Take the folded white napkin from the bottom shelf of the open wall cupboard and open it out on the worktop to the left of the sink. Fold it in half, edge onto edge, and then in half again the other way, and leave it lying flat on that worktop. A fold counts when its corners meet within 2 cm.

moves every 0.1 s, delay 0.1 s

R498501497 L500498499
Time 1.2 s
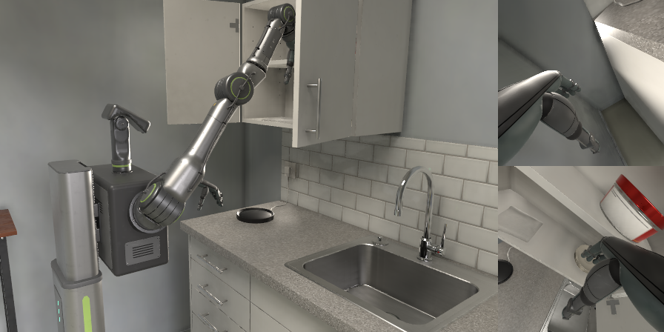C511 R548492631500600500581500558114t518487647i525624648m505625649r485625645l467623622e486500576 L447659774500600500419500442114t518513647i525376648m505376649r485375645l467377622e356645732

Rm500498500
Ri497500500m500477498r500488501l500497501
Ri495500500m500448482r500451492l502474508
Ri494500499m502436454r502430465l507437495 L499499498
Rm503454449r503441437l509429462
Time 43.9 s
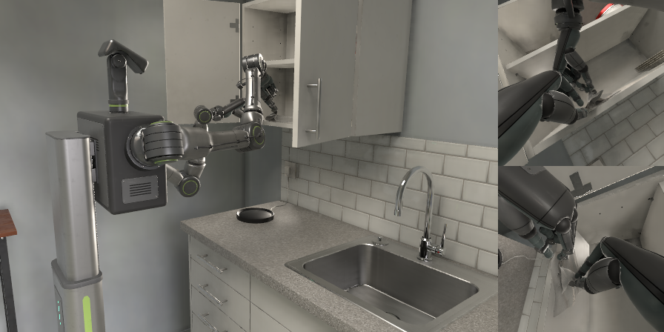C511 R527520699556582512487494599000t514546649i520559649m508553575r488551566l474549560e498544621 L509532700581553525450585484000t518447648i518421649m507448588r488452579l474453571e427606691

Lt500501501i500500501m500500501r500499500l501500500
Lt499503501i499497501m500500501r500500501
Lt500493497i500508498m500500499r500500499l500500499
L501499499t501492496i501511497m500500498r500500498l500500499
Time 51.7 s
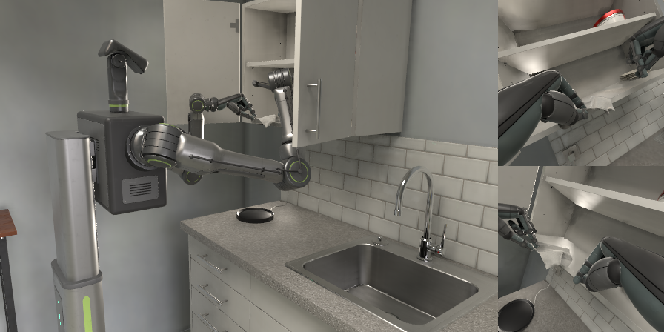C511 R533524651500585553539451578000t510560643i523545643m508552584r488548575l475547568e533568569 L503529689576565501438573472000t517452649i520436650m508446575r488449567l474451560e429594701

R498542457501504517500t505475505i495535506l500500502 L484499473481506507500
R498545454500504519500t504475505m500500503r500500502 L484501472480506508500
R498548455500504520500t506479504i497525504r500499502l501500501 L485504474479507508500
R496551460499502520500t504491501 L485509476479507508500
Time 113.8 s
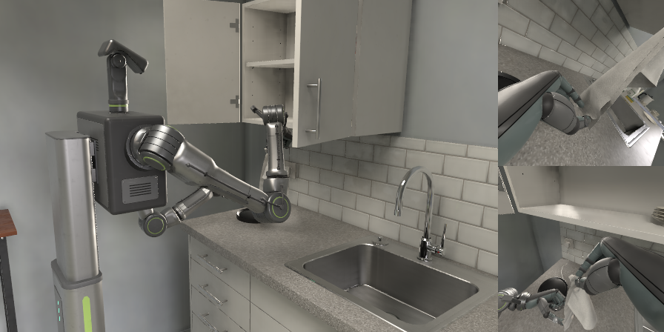C511 R522560651471583548567482572000t515547648i519564649m508553580r488549572l474548565e518598572 L512625659543534417411500454010t518464648i518425649m507448588r488452579l475453571e396641654

hold
hold
hold
hold
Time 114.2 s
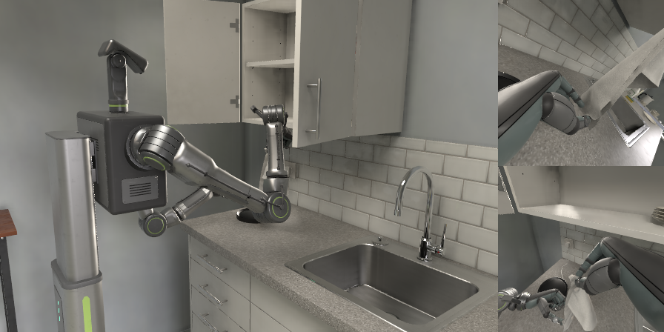C511 R522560651471583548567482572000t515547648i519564649m508553580r488549572l474548565e518598572 L512625659543534417411500454010t518464648i518425649m507448588r488452579l475453571e396641654

L495504505
L491508511
L484510520
L480507526
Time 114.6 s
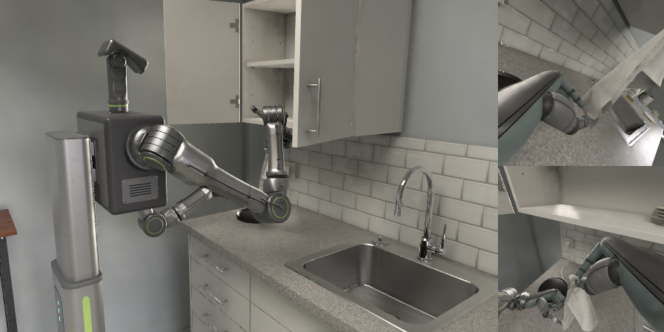C511 R522560651471583548567482572000t515547648i519564649m508553580r488549572l474548565e518598572 L511626660543535417411500454010t518464648i518425649m507448588r488452579l475453571e395641656

R501499501500502500500 L483504532500498500500
R503499502501504501500 L489502534500496500500
R505500503502508501500 L500501533501494501500
R506500503502513502500 L509500532501492501500
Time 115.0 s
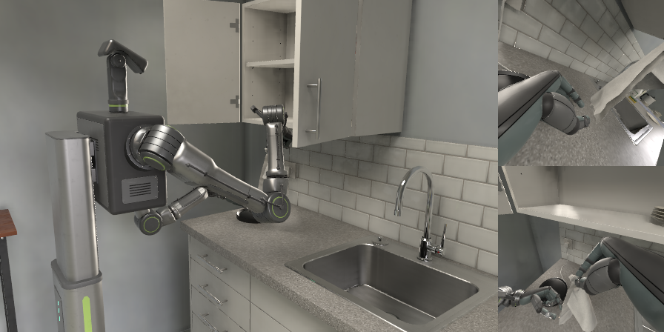C511 R522560651471583548568482571000t515547648i519564649m508553580r488549572l474548565e518598572 L506628668544535417412500453010t518464648i518425649m507448588r488452579l475453571e389642664

R506500502503517502500 L515499530502491501500
R505499502504520502500 L515498528502491501500
R503500501504521502500 L511499520502493501500
R503500502504521502500
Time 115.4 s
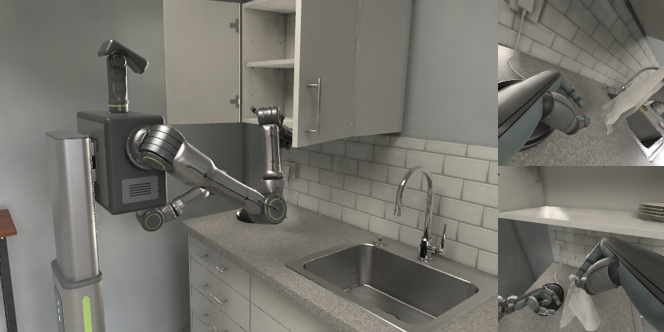C511 R525560653478580555580482558000t515547648i519564649m508553580r488549572l474548565e514601576 L510629681551536422417500445010t518464648i518425649m507448588r488452579l475453571e389640670

R503500502504522502500
R504500502503522503500t503505499
R504500502503521503500t504506499i501496499
R504500503503518502500m500500499r500501499l501500499
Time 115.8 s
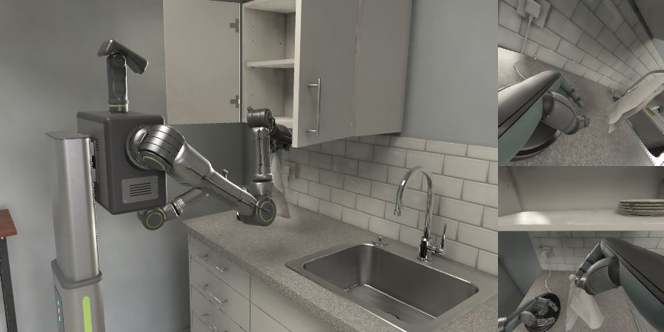C511 R527560654490577563592482536000t515547648i519564649m508553580r488549572l474548565e505605584 L512629684554538424419500442010t518464648i518425649m507448588r488452579l475453571e390639671

R505500503502514501500
R505500503501510501500
R504500502501506500500i500495498l500501499
Rt503504499i500496499
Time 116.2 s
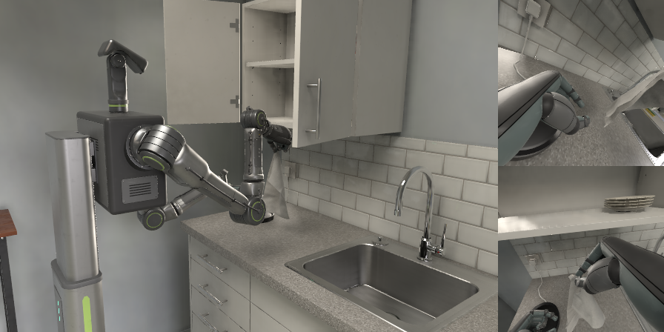C511 R529560655499575566597484521000t515548648i520564649m508553580r488550571l475548564e497606591 L512629684554537425419500442010t518464648i518425649m507448588r488452579l475453571e390639671

Rm500500501l500500501
Rr500500501
Rt503505499
hold
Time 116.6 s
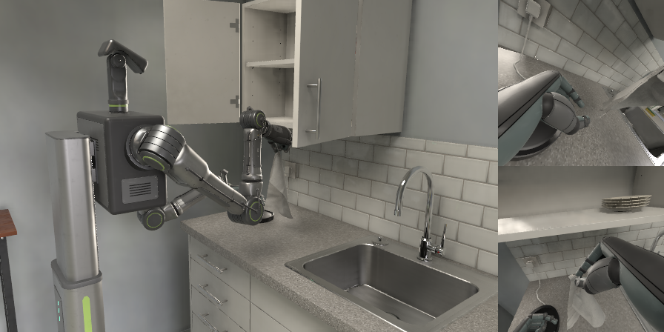C511 R530561656501575567597484517000t515547648i519564649m508552580r488550571l474548564e496606592 L512629684554538425419500442010t518464648i518425649m507448588r488452579l475453571e390639671

hold
hold
R500499498 L500499499
hold
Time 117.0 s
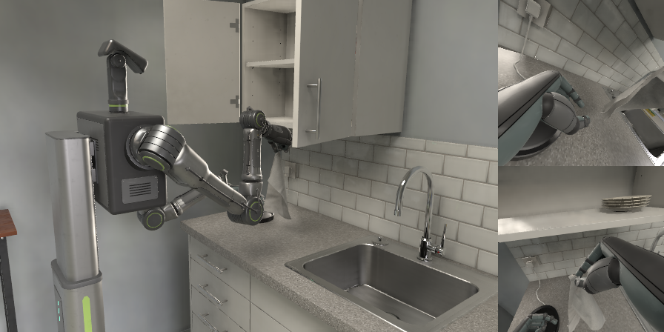C511 R530561656501575567597483517000t515547648i519564649m508553580r488550572l474548565e496606592 L512629684554537425419500442010t518464648i518425649m507448588r488452579l475453571e390639671

hold
hold
hold
hold
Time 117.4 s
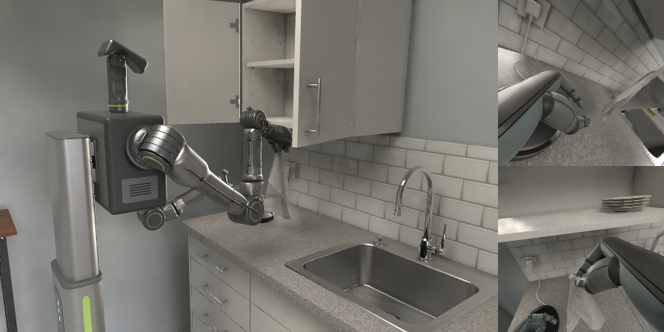C511 R531561656501575567597483517000t515547648i519564649m508553580r488550572l474548565e496606592 L512629684554537425419500442010t518464648i518425649m507448588r488452579l475453571e390639671

hold
hold
hold
hold
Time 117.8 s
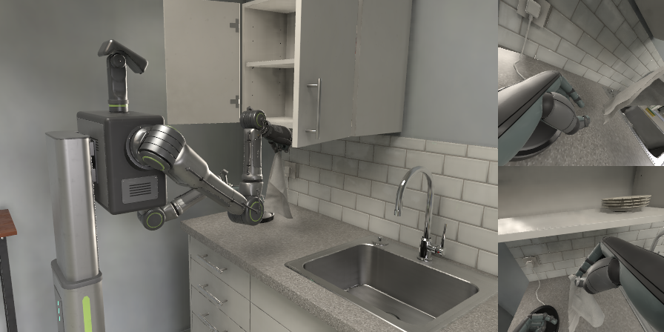C511 R531561656501575567597483517000t515547648i519564649m508553580r488550572l474548565e496606592 L512629684554537425419500442010t518464648i518425649m507448588r488452579l475453571e390639671

hold
hold
hold
hold
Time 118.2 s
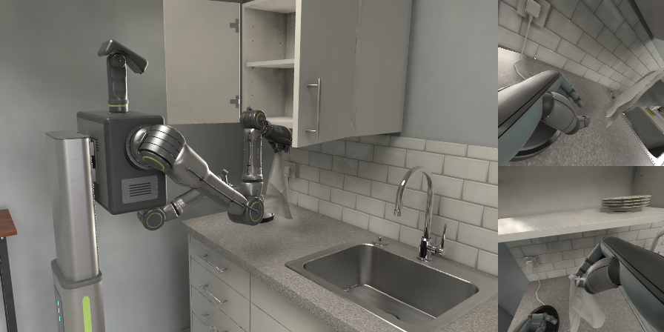C511 R531561656501575567597483517000t515547648i519564649m508553580r488550572l474548565e496606592 L512629684554537425419500442010t518464648i518425649m507448588r488452579l475453571e390639671

hold
hold
hold
hold
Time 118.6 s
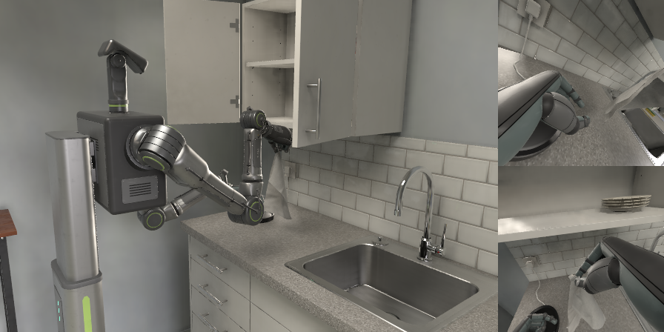C511 R531561656501575567597483517000t515547648i519564649m508553580r488550572l474548565e496606592 L512629684554537425419500442010t518464648i518425649m507448588r488452579l475453571e390639671

hold
hold
hold
hold
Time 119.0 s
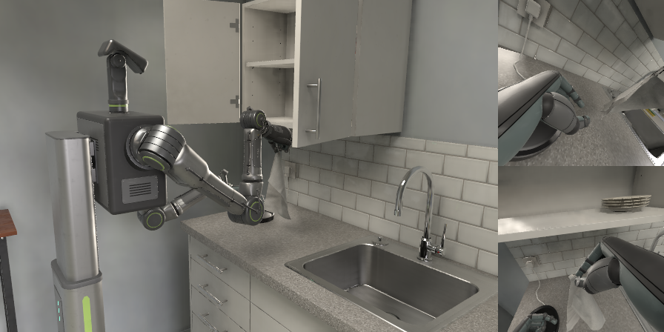C511 R531561656501575567597483517000t515547648i519564649m508553580r488550572l474548565e496606592 L512629684554537425419500442010t518464648i518425649m507448588r488452579l475453571e390639671

hold
hold
L500501493499499499500t500497500i500501500
L500503487498498498500t500498500i500499500
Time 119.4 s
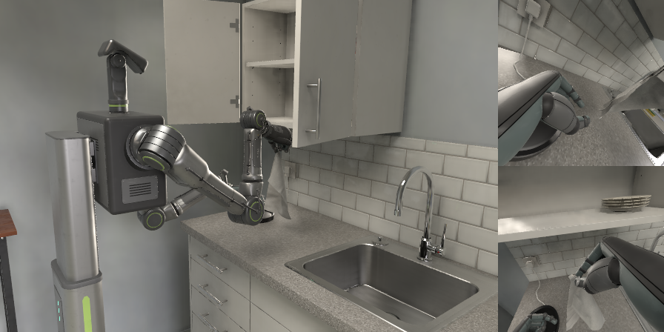C511 R531561656501575567597483517000t515547648i519564649m508553580r488550572l474548565e496606592 L512629684554537425419500442010t518464648i518425649m507448588r488452579l475453571e390639671

L500505481497497498500t501493499i501505499m500500499r500500499l500500499
L500506480497497498500t500498500i500501500m500500501r500500499l500501500
L500506480497497498500r499500500
L500506482497497497500t500493498i500505498m500500499r500500499l500500499
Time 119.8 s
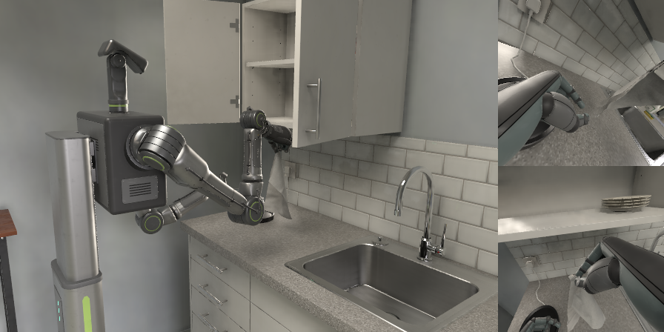C511 R531561656501575567597484517000t515547648i519564649m508553580r488550572l474548565e496606592 L512630678557534425420500439004t518460648i519427649m508448588r488452578l475454570e390641665

L500504487t500501500i500500501m500499500r500500501l500500501
L500502492t500499500i500501500l501500500
Lt501494499i501505499m500500498r500499498l501500499
Lt500502500i500501500m500501500r500499500l501500500
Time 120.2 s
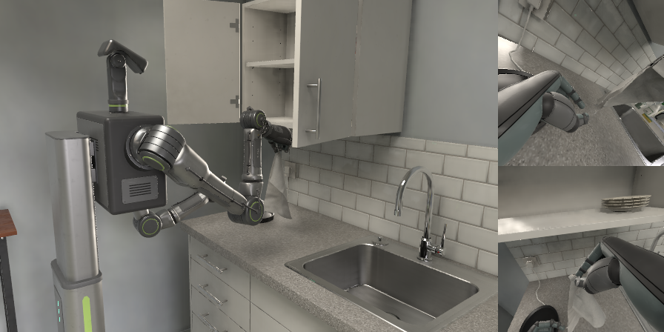C511 R531561656501575567597484517000t515547648i519564649m508553580r488550572l474548565e496606592 L513632674559531426422500438002t518458648i519428649m508448588r488452579l475454571e389643658

Ll500500501
Lt499506501r500500501l500500501
Lt500506501i499495501
L501499497t500507500i499493500
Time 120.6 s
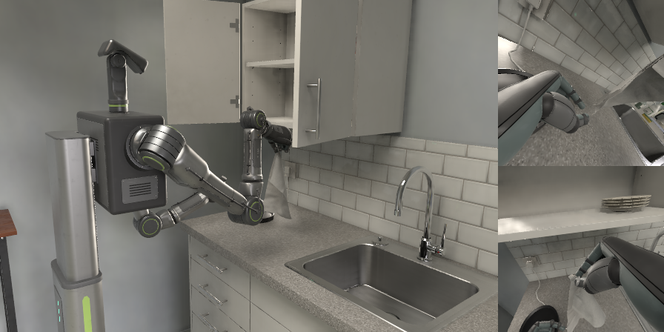C511 R531561656501575567597484517000t515547648i519564649m508553580r488550572l474548565e496606592 L513632674559531426422500438003t518460648i519429649m508449588r488452578l475454571e389643658

L503499494t500506500
L506499490
L508499487
L509498486
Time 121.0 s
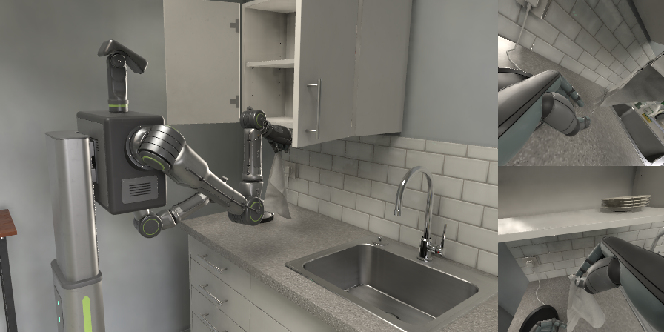C511 R531561656501575567597483517000t515547648i519564649m508553580r488550572l474548565e496606592 L514632673559531426422500438013t518466648i518423649m508449588r488452578l475454571e390643657

L509497488
L507495491
L505495494
hold
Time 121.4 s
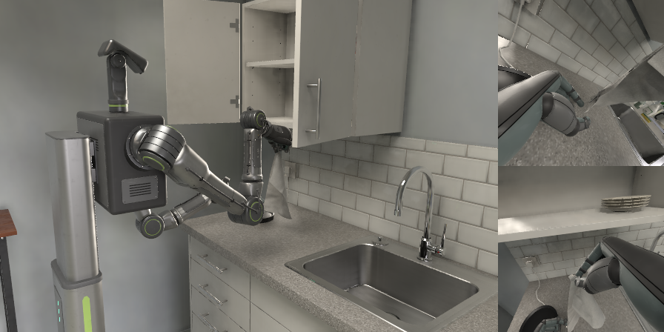C511 R531561656501575567597484517000t515547648i519564649m508553580r488550572l474548565e496606592 L517631669559531426422500438013t518467648i518423649m508449588r488452578l475454571e393642653

hold
hold
hold
hold
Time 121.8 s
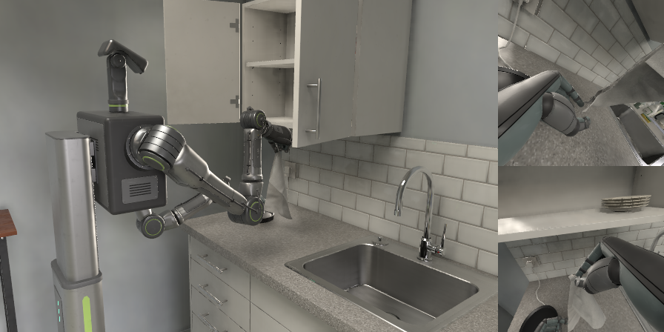C511 R531561656501575567597484517000t515547648i519564649m508553580r488550572l474548565e496606592 L518631669559531426422500438013t518467648i518423649m508449588r488452578l475454571e394642652

Lt500499500i500501500
Lt500496500i500504500
hold
Lt500496500i500504500
Lt500496500i500504500
Li500504500
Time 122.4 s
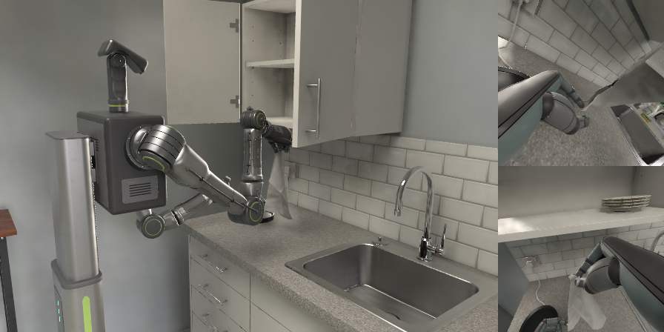C511 R531561656501575567597484517000t515547648i519564649m508553580r488550572l474548565e496606592 L518631668559531426422500438007t518463648i518427649m508449588r488452578l475454571e394642652

Lt500497500
Lt500497499i500504499
Lt500501500i500501500
Lt500501500
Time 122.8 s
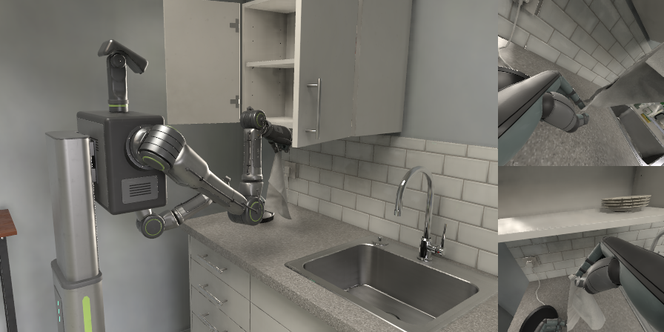C511 R531561656501575567597484517000t515547648i519564649m508553580r488550572l474548565e496606592 L518631669559531426422500438001t518459648i519431649m508449588r488452578l475454571e394642652

L499499499t500494498i501507498m500500498r500500498l500500498
Lt501485496i502514495m500500496r500500496l501500497
Lt500500501i500498501m500499501r500500501l500500501
Lt500502501i500498501m500500502r500500502l500500501
Lt501497499i501504499m500500499r500500499l500499499
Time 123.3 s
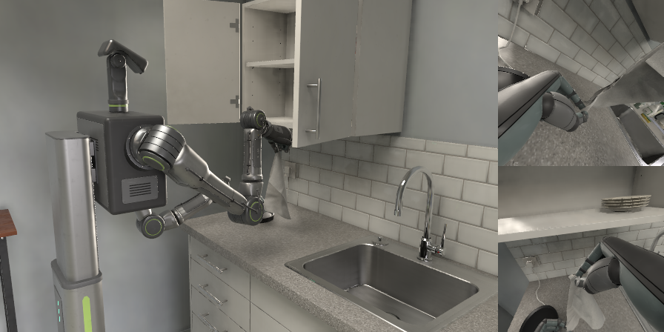C511 R531561656501575567597484517000t515547648i519564649m508553580r488550572l474548565e496606592 L518631668559531426422500438000t518454646i520436648m508448586r488452576l475454569e394642652

Lt500502501i499497501m500500501r500500501l500500501
Li499495501
Li499494501
hold
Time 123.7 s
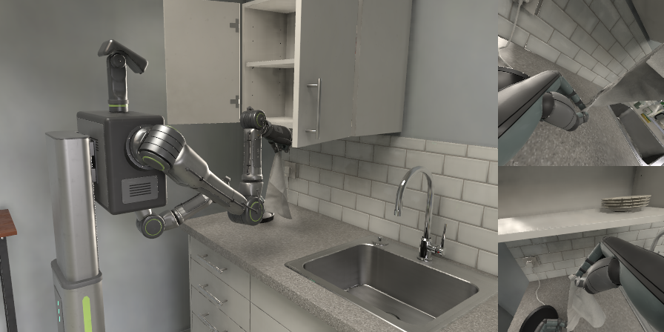C511 R531561656501575567597484517000t515547648i519564649m508553580r488550572l474548565e496606592 L518631668559531426422500438000t518457648i519433649m508448588r488452578l474454571e394642652

Li500499500
hold
hold
hold
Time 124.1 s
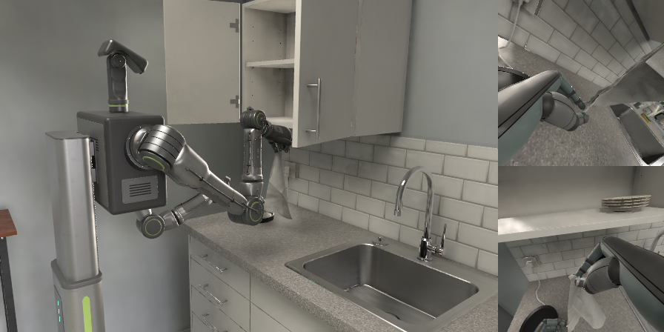C511 R531561656501575567597484517000t515547648i519564649m508553580r488550572l474548565e496606592 L518631668559531426422500438000t518458648i519431649m508448589r488452579l474454571e394642652

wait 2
L498497498
L497495497
L497493496
L499493496
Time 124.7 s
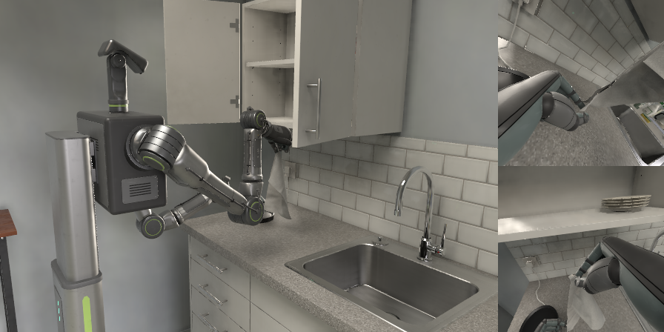C511 R531561656501575567597484517000t515547648i519564649m508553580r488550572l474548565e496606592 L517630668559531426422500438000t518458648i519431649m508448589r488452579l474454571e394642652

hold
hold
hold
hold
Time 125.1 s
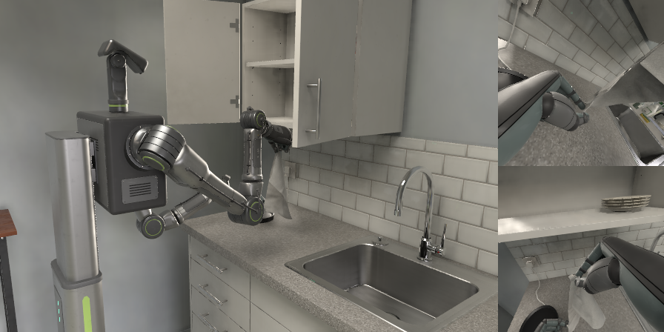C511 R531561656501575567597484517000t515547648i519564649m508553580r488550572l474548565e496606592 L517629667559531426422500438000t518458648i519431649m508448589r488452579l474454571e394642651

hold
hold
Lt500496500i500502500
Lt500494500i500504501
